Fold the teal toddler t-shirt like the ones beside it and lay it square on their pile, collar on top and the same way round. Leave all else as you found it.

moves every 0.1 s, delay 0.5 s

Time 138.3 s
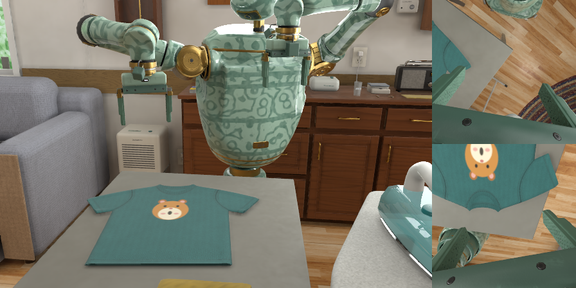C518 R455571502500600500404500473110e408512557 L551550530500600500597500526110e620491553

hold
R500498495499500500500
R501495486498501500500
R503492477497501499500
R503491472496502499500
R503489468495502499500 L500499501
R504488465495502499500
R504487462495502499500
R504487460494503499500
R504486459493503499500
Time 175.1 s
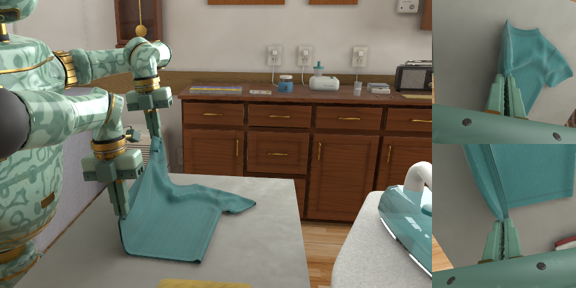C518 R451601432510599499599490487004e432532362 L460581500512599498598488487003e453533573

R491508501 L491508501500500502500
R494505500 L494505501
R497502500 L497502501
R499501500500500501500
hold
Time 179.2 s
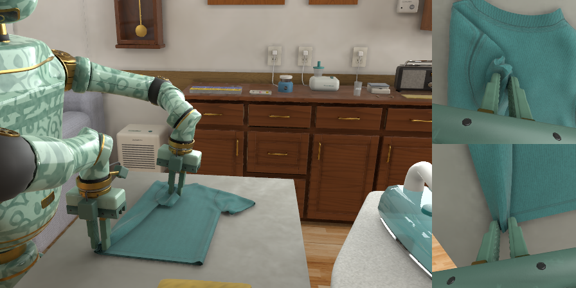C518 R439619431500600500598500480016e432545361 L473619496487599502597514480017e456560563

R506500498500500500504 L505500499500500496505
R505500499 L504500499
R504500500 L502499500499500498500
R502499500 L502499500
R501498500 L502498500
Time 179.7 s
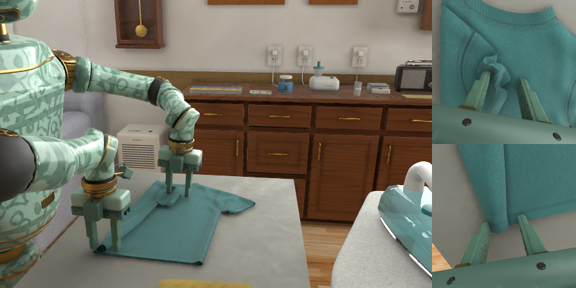C518 R442620431500600500598500480042e432545361 L476619495493600501598507480041e455560563

R502492499 L502492499500500499500
R503485499 L502485499
R504477499 L504478499500500498500
R505473500 L505474499500500498500
R507476499 L506477498
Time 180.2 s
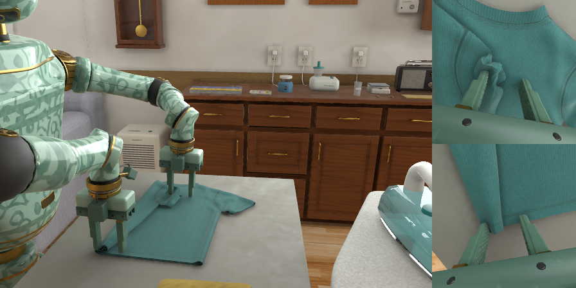C518 R444620430500600500598500480046e432545361 L477619495496600500598503480046e455561563

R508482498 L507483498500500499500
R512491498 L511491497
R516497498501500500497 L514497497500501500497
R522501497501500500497 L520501496e503506489
R527502495 L524502494500502499500
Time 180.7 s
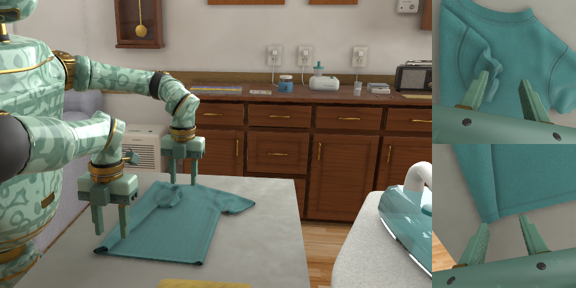C518 R446610430500600500598500480046e432539360 L480609494499600500598501480046e457555563

R532503495 L528503494500502499500
R535503495500500500497 L532502493500503499496
R537503494 L533503493500503500500
R537503494 L533503493500503499500
R536503494 L532503493500503499500
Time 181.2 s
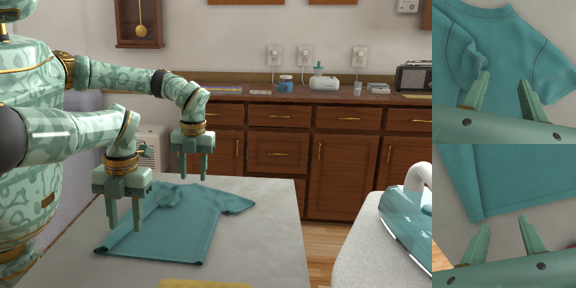C518 R455607428500600501598500480043e432536360 L488607492499600500598501479043e459553560

R534502495500500499496 L530503494500503499496
R530502495 L527503495
R525502496 L523502495500502499500
R518501498 L516501496
R511500499 L510500498
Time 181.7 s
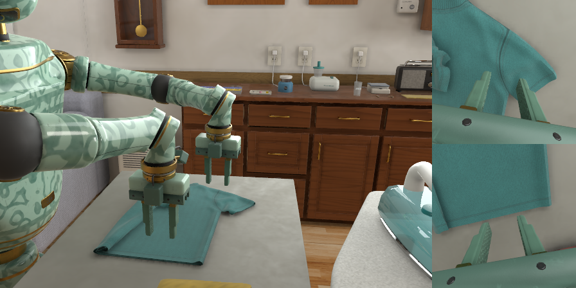C518 R474609426499600501598501480040e435539365 L504608489499600500596501474039e462555549

R505500499 L505499500
hold
hold
R499499500
L500500500
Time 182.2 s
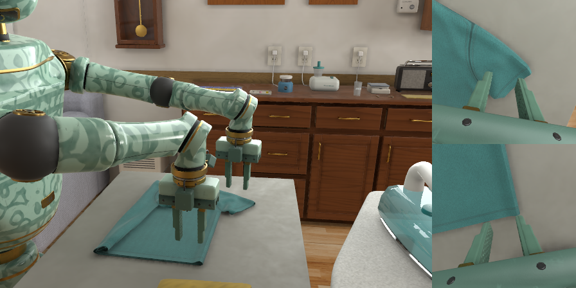C518 R488610424499600501598501480036e439542370 L516610486499600500596501470035e463555536

R500502500 L500502500
R500505501 L501505499
R499509501 L503509499500499500500
R499512501499500500500 L505512499500497499500
R499515501 L506514499500496499500
R500516502 L506515499500497500500
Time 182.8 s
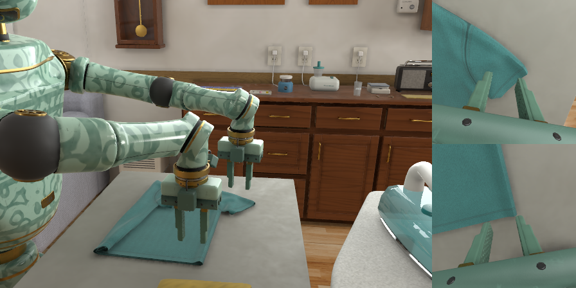C518 R489610423500600501598500480036e439542371 L517610486500600500596500470035e463555535

R500515502500500499500 L505515498499497500500
R500513502 L505513498
R499510501 L504510500500498499500
R499508501 L502507500
R500504500 L501504499
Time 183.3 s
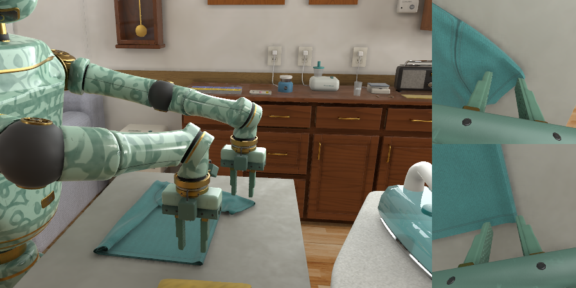C518 R489616424500600500598500480036e440545372 L520616485500600500597500474035e463557531

R500501500500501500497
L500501500
hold
hold
L500501500500500500497
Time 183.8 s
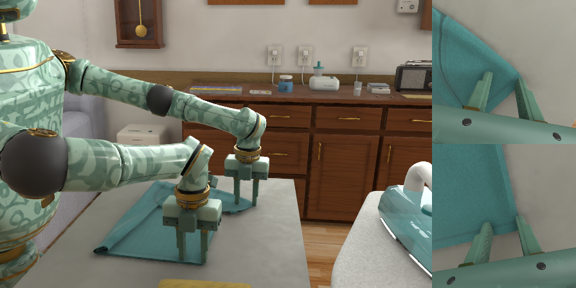C518 R489622425500600500598500480036e440549373 L522622485500600500597500478035e462560527

R499500500 L499501500
hold
hold
R499500500500500500497 L499501501500500500497
L498501501
R498500501500500500494 L498501501500500500494
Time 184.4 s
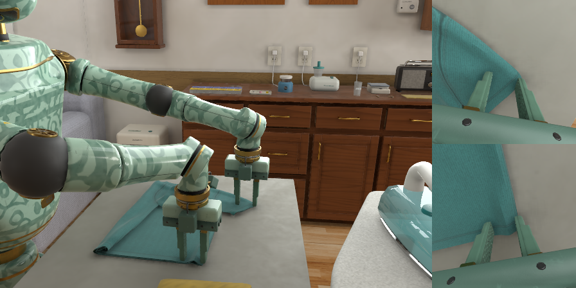C518 R489622425500600500598500479033e440549373 L522622485500600500597499478032e462560526

R497500501 L497501501
R497500501500500500494 L496501501500500500494
R497500500 L496501501
R496500500500499500493 L496501501500500501493
R496500501 L496501501
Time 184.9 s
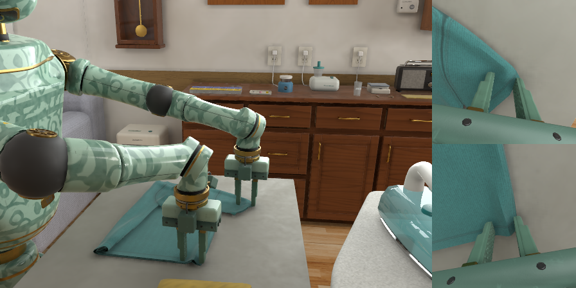C518 R489622425500600500598500479030e440549373 L522622485501600500597499478029e462560527

R497500501500500500497 L495501501500500500497
R497500501 L495501502
R497500501500500500495 L496501502500500500495
R497500501 L497501501
R497500500 L497502501
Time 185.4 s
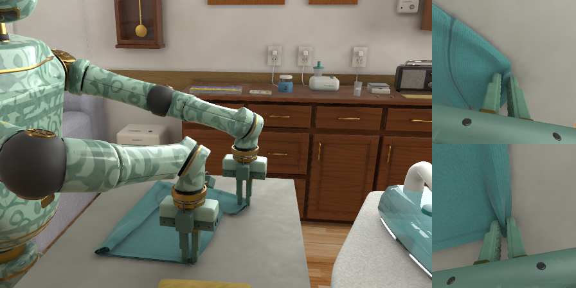C518 R487622425500600500598500480011e439549372 L520622485501600499597499478011e462560529

R498500500
hold
hold
hold
R499500500 L498501501
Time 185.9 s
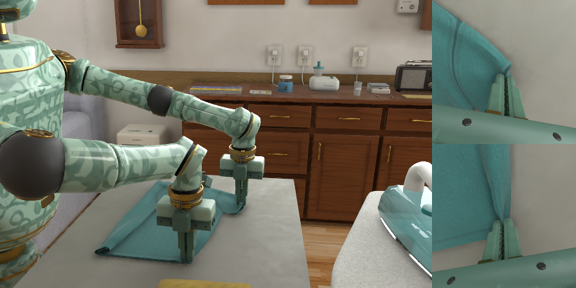C518 R486622425500600500598500480004e439549372 L519622485501600499597499478003e462561532

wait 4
R499499501499500499500 L497499501
R499498501 L495495501501500499500
R498497501500500498500 L492489501500500498500
R498495500500500497500 L491484502500499498500
R497494500500500496500 L489481502500499497500
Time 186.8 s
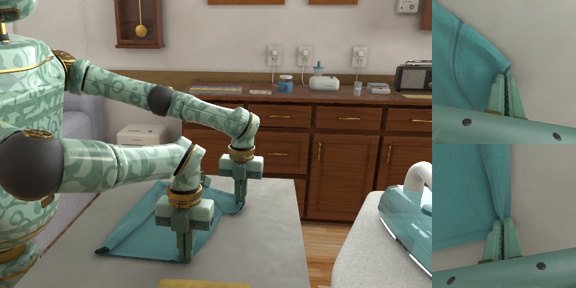C518 R485622425500600500598500480004e439549372 L518622485501600499597499478003e462561532

R497494500499500496500 L488480502500500496500
R497494501499500495500 L486481503499500496500
R497494501499500495500 L486483503499500497500
R496494501500500495500 L485484503500500496500
R496495501500500495500 L484485503500500495500
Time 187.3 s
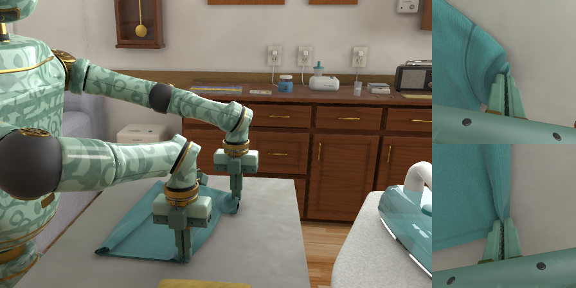C518 R485621426504600499598496480004e438548371 L515617486504600500598496479003e462560537

R495495501499500494500 L482486503499500494500
R495494501498500493500 L480486504499500494500
R494494501498500493500 L479486504499500494500
R494495501499500492500 L479488504499500493500
R493497501499500492500 L479491504499500493500
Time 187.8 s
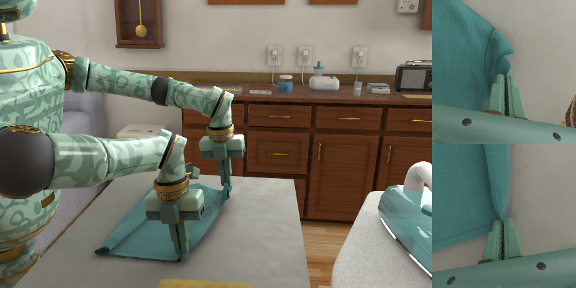C518 R483618426513599498597487480004e437546368 L508607487513599499597487478003e461557548

R493498501499500493500 L479494504499500493500
R494499501499500493500 L479498504499500493500
R494500501499500492500 L479501504499500492500
R493501501499500492500 L479503504500500492500
R493501501499500492500 L478505505500500493500
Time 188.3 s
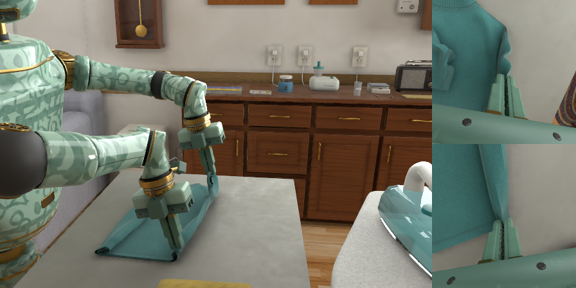C518 R480615426526596496594474480004e435545365 L497601490525597497594475479002e459554559

R493501501498500493500 L479507504499500493500
R494500501498500493500 L480508504499500493500
R494500502499500493500 L482508504499500494500
R495501501499500494500 L483508503500500495500
R495502501499500495500e500502500 L485510503500500495500
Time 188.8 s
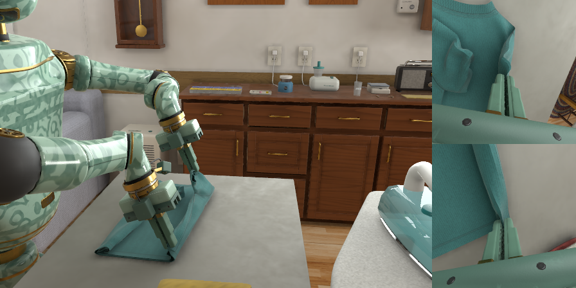C518 R477615427539592495590461481004e433546363 L486601492539592495590461479002e456555566

R496502501500500496500e500502501 L486512502500500496500
R496503501500500496500e500504500 L487514503499500496500
R496504500499499496500 L487515502499501496500
R497504501499499496500 L489515502500501496500
R497504501499500497500 L491513502500500497500
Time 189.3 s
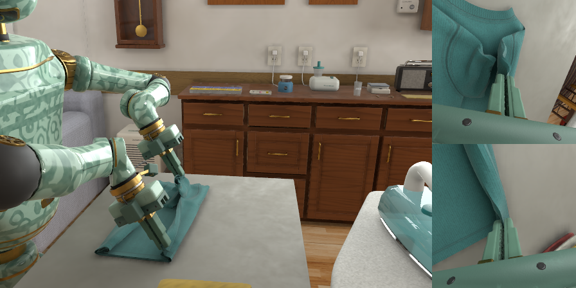C518 R474616428550586492584450481004e433548363 L477605494549587494585451480002e453559570

R498504500 L493510501500500498500
R499502500500500499500 L495507501
R499501500500500499500 L497504500500500499500
R499500500
hold
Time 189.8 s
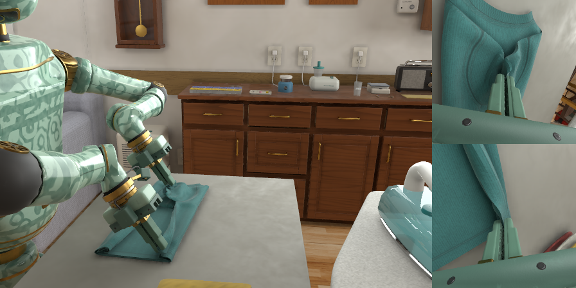C518 R472618428556583492581444482004e433550363 L470613495555583493581445480002e449565571

hold
hold
R499499500500500502510 L500499501500500502510
R499499500501500504511 L499499501500500504513
R500498500502500507500 L499498500500500507500
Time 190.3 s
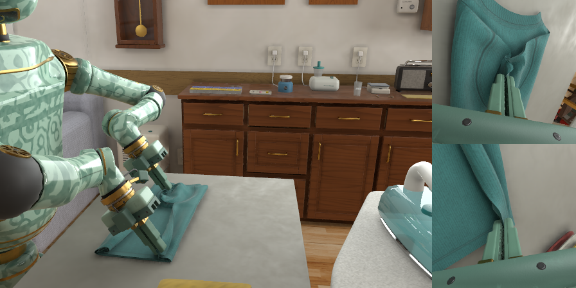C518 R472619428557582492580443482004e433552363 L469616496557582493580443480002e448568571

R499498500502500510511 L498498500501500510510
R498498500502500512500 L498498501502500512500
R498498500502500512505 L497499501501500513505
R498498501502500512500 L497498500501500512500
R497498501502500511500 L497499501501500511500
R496499501501500510500 L495499501501500510500
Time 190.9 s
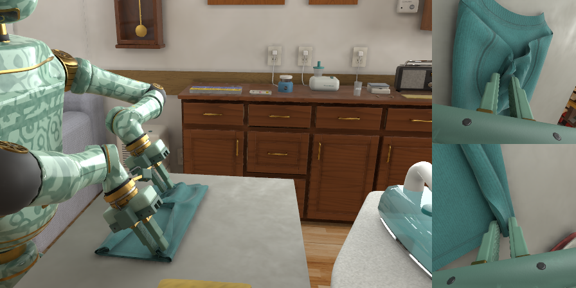C518 R472618428550586493584449482025e433550363 L469615496550586493584450480025e449567571

R495500501501500509500 L493499502501500509500
R493500501501500508500 L491499502501500508500
R490500502502500507500 L490500502501500507500
R488500502501500507500 L489500502501500507500
R488501502501501507500 L488500502501500507500
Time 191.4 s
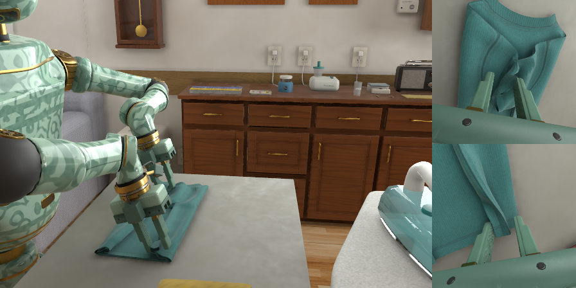C518 R471618428531595496593469481031e433546363 L467615496530595495593469479030e451562571

R488501503501501507500 L488500502501500507500
R488501503501500506500 L489500502501500506500
R488500502501499505500 L491500501501500505500
R489499501500500505500 L492499501501500505500
R490494501500500504500 L494495501500500504500
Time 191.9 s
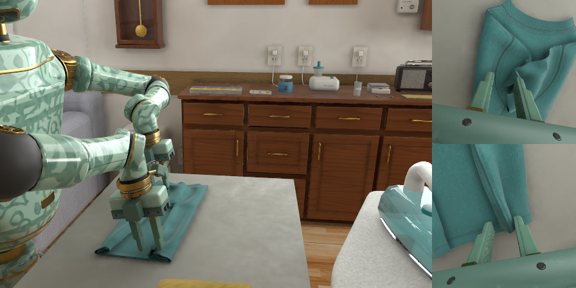C518 R466618429517598498597483480031e434545363 L462615497517599497596483478030e451560571

R490488501501500503500 L496490500500500503500
R490480501501500503500 L497482500500500503500
R490473500500500503503 L497476499501500503503
R491467500500500502500 L498471500
R491464500500500502503 L498470499500500502500
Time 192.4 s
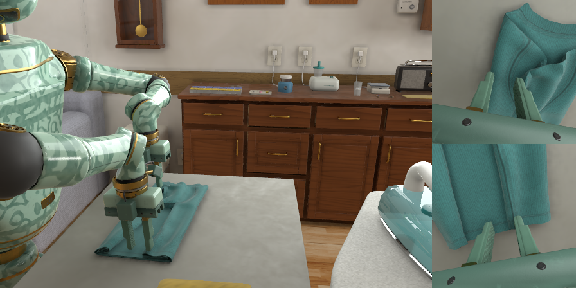C518 R460618430507600499598493480031e434545363 L457615498507600499597493478030e452559571

R491465499500500502500 L498470499500500502500
R493469499500500502500 L498473499500500502500
R495477500 L499480499
R497484500 L499486500
R498492500500500501500 L499493500
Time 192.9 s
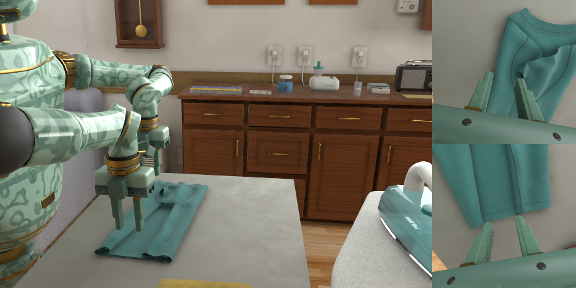C518 R455605430503600500598497480035e433537362 L456603498502600499598497478033e454551571

R499497500
hold
hold
R499499500500501500500 L501500499
R498500500500503500500 L503500497500502500500
